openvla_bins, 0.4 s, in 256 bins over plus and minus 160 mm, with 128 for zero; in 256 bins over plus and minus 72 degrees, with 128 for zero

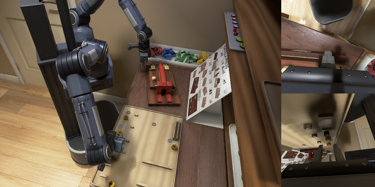R -109 192 907, 15 -8 98, -97 -18 14, 32. L 13 -174 1280, -4 71 70, -4 -70 71, 0. Base. Camera 1601, 3 -71 -70

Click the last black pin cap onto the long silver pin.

128 130 131 128 128 128 74 128 128 128 128 128 128 1 128 128 128
